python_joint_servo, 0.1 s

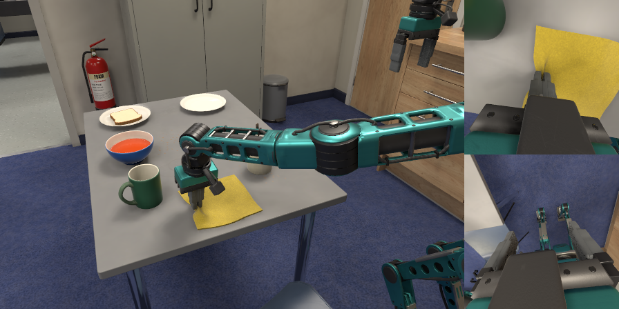R joints 117 0 -89 75 -64 98 -103, 403 73 1036, 0 0 -100, 0 -100 0, 94. L joints 59 68 -61 32 90 -72 -36, 418 703 749, 19 2 -98, 7 -100 -1, 4. Torso joints 91. Camera -240 869 1307, 79 -32 -52, -39 -92 -1
right.servo_j([2.040, -0.001, -1.550, 1.309, -1.120, 1.706, -1.797])
right.gripper.move(0.094)
left.servo_j([1.035, 1.195, -1.066, 0.562, 1.573, -1.250, -0.633])
left.gripper.move(0.004)
torso.move(0.091)

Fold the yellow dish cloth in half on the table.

right.servo_j([2.039, -0.001, -1.550, 1.308, -1.120, 1.706, -1.798])
left.servo_j([0.992, 1.338, -1.095, 0.911, 1.477, -1.195, -0.388])
